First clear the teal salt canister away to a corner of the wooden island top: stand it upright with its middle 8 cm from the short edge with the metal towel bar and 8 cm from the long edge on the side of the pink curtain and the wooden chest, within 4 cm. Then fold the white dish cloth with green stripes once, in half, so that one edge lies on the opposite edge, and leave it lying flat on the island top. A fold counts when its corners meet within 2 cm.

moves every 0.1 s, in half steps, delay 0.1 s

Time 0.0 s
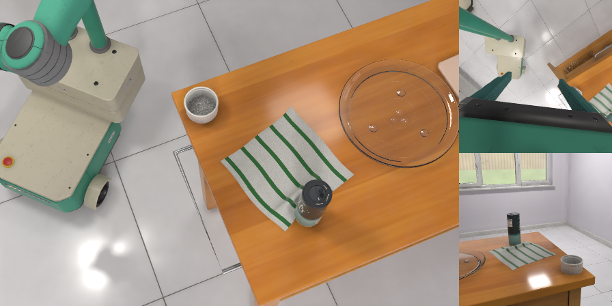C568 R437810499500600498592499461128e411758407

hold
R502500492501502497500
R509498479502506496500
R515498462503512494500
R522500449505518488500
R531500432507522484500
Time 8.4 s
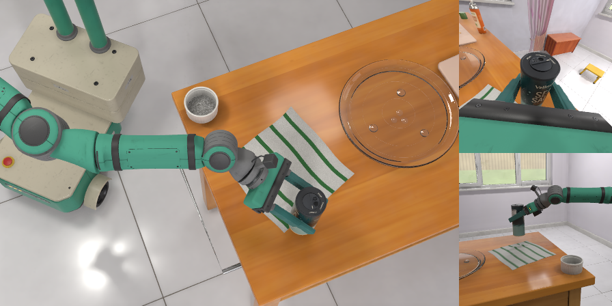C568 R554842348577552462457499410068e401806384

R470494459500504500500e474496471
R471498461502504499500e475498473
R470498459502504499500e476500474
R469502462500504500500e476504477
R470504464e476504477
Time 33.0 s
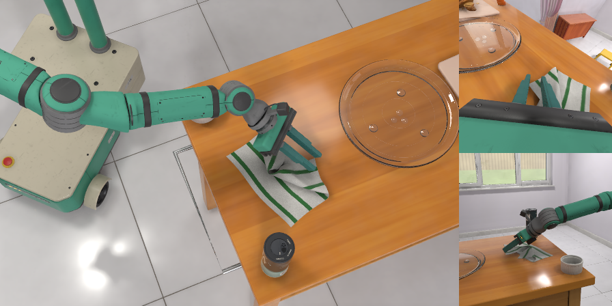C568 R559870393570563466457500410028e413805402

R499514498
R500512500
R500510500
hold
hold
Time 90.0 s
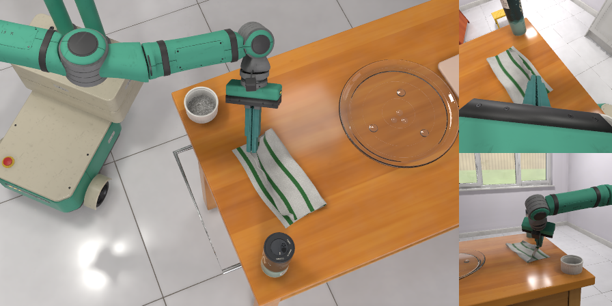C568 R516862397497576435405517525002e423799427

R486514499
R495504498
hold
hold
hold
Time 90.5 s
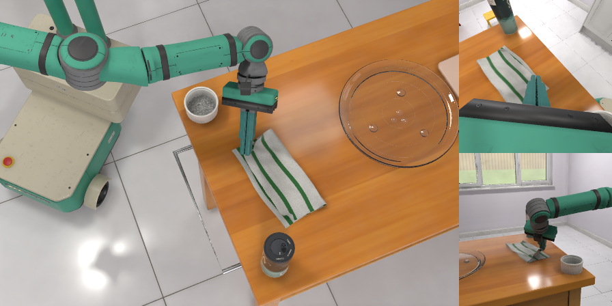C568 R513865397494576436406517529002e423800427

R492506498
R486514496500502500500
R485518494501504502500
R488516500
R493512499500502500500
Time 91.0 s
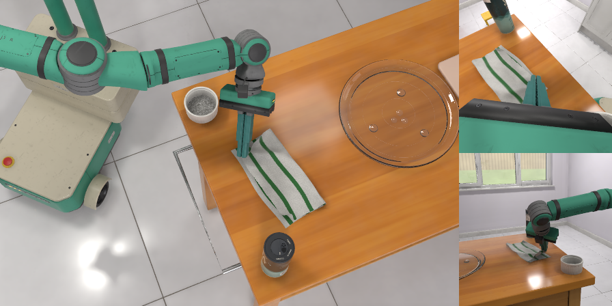C568 R511868396492577436406516531002e422801424

R496510500500500500514
hold
R499500498502500503520
R502496499502500508500
R504496500504500511516
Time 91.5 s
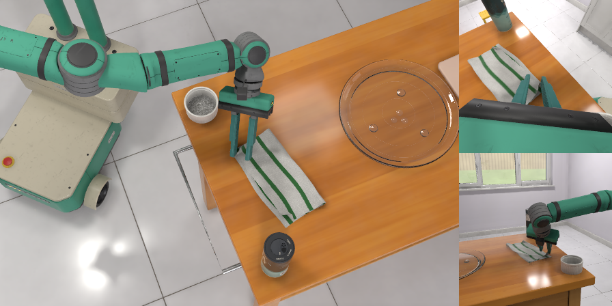C568 R510869396490577437406513531030e422802426

R505498502504500511500
R502498499503500510500
R497498499501500506500
hold
hold
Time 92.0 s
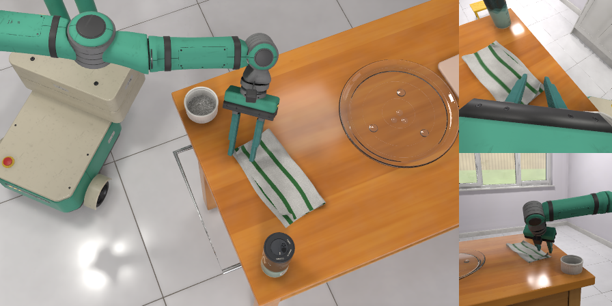C568 R510869396484578439405505532046e425803442

hold
hold
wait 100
R502502515509504495500
R503504526517510490500
R501504518525508488500
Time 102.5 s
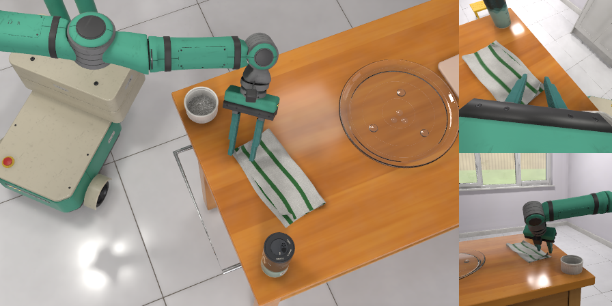C568 R511869398485580442406506533046e425801439

R497506511528502489500
R492504498531498489500
R495506503534496490500
R495506498535498492500
R494506501535498492500
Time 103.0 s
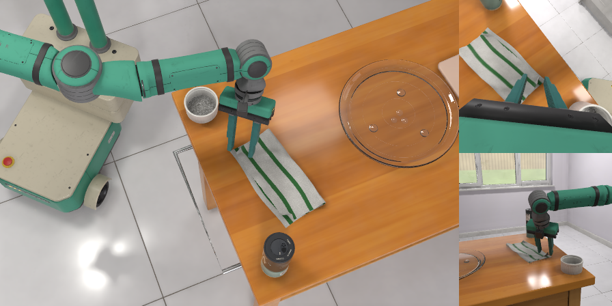C568 R510871400492593465407506536046e419800413

R492506502533500493500
R492506502531500494500
R491506505528500493500
R487506505523500492500
R485506506518500492500
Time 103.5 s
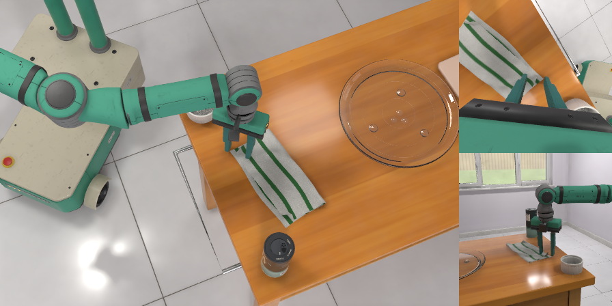C568 R508873401498600492407501536046e411803399

R485502506515498494500
R485500506510500497500
R485502506
R485502506
R484502504
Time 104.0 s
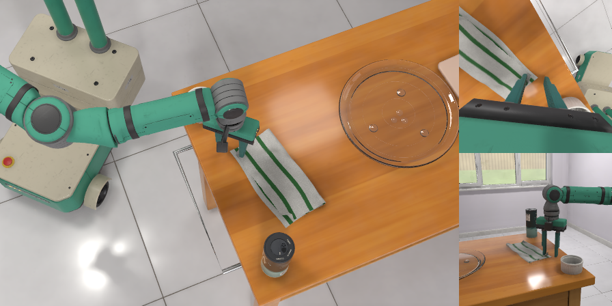C568 R504874403502600501407502536046e406807391

R485502506
R486504503
R489504504
R493506504
R497506502
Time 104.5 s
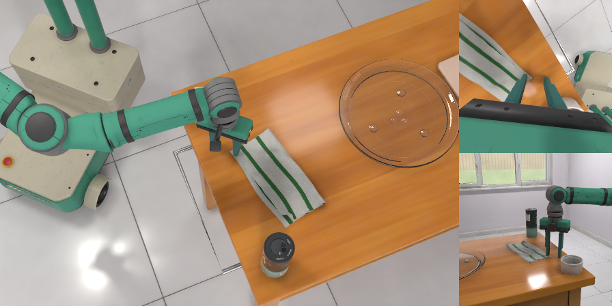C568 R501875404502600501407502536046e404808388

R497506499
R497506499
R497506499
R497506499
hold
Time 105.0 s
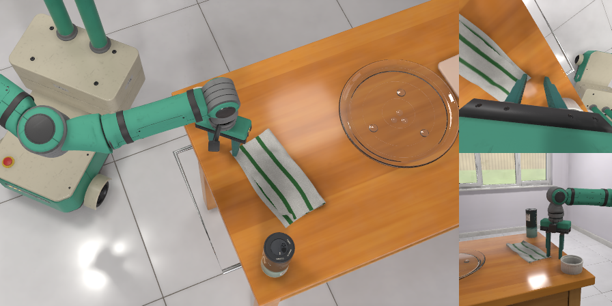C568 R500876404502600501407502536046e403809388

hold
R497498499
R499488498501498502500
R502476496497496502500
R506468494493492504500
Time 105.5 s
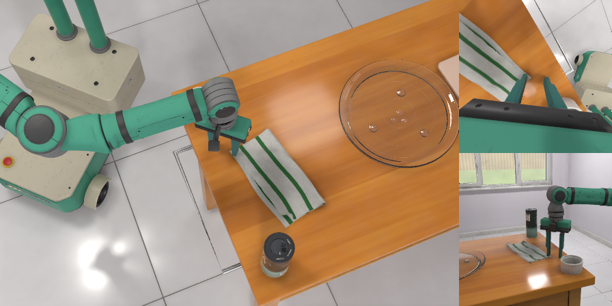C568 R500873404502600500406502535046e404807388

R512466489489486504500
R515466482487480505500
R519474480486476503500
R519480480486478503500
R511490487492486502500
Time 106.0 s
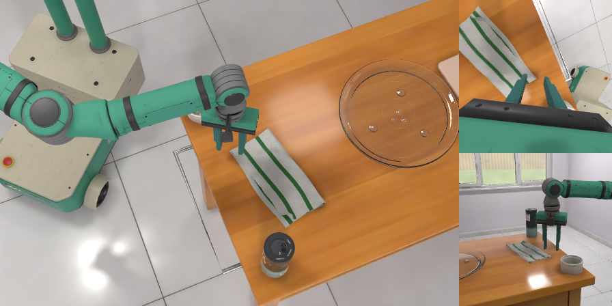C568 R505866400499599488402501518046e409800394

hold
hold
hold
R507498496496496500491
R515496489493492499484
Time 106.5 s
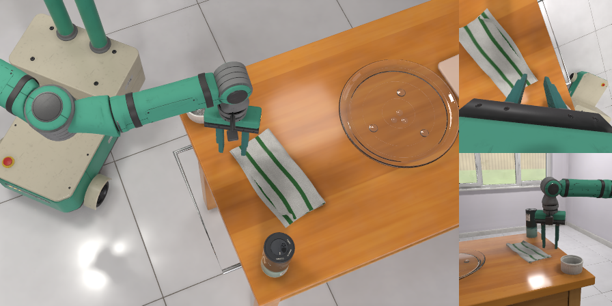C568 R506865399499599487401501514038e410799395

R524494486491486500500
R529492479489482501491
R537490477487476501500
R540488468484472500493
R542490469484470500500
